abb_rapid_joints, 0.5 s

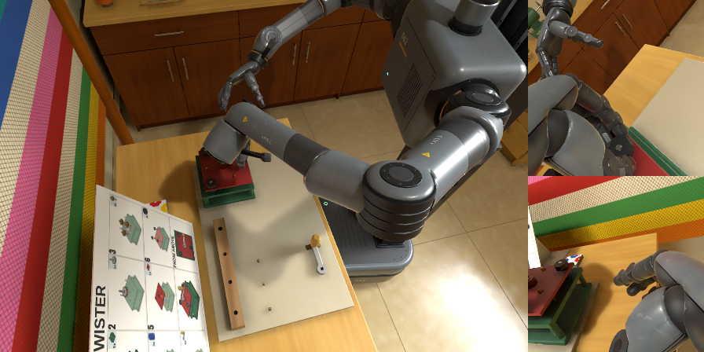R joints 21 72 -41 105 -65 23 -167, 526 -115 116, -9 80 -60, 100 9 -3, 96, tips 17 -13 122, 29 106 123, 6 107 125, -18 107 121. L joints 89 65 -92 103 131 -49 -60, 530 90 116, 1 0 -100, 14 99 0, 18, tips 18 -28 123, 25 -64 125, 6 -62 124, -13 -42 57. Torso joints 622. Base. Camera 508 615 827, -4 -55 -84, -100 4 2
T_ROB_R: MoveAbsJ [21.0,71.7,-41.5,104.8,-64.5,23.3,-167.4], vmax, fine, tool0;
T_ROB_R: g_MoveTo 96.0;
T_ROB_R: Set_thumb [16.9,-12.6,122.0];
T_ROB_R: Set_index [29.1,106.0,123.5];
T_ROB_R: Set_middle [5.6,106.9,124.6];
T_ROB_R: Set_ring [-18.0,106.8,121.1];
T_ROB_L: MoveAbsJ [88.7,64.5,-91.9,103.4,131.3,-49.3,-60.1], vmax, fine, tool0;
T_ROB_L: g_MoveTo 18.2;
T_ROB_L: Set_thumb [18.0,-28.2,123.3];
T_ROB_L: Set_index [25.1,-64.3,125.1];
T_ROB_L: Set_middle [5.6,-61.6,124.0];
T_ROB_L: Set_ring [-13.5,-42.0,56.6];
Set_torso [622.0];
Set_base [0.0,0.0,0.0];

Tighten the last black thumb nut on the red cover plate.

T_ROB_R: MoveAbsJ [21.0,71.8,-41.3,104.9,-64.3,23.5,-167.4], vmax, fine, tool0;
T_ROB_R: Set_thumb [16.8,-12.6,122.0];
T_ROB_L: MoveAbsJ [86.4,49.2,-85.0,83.2,134.5,-82.3,-97.7], vmax, fine, tool0;
T_ROB_L: g_MoveTo 3.3;
T_ROB_L: Set_thumb [18.8,-43.9,118.7];
T_ROB_L: Set_index [24.1,-54.4,122.1];
T_ROB_L: Set_middle [5.6,-55.9,121.5];
T_ROB_L: Set_ring [-13.5,-43.0,56.6];
Set_torso [620.3];
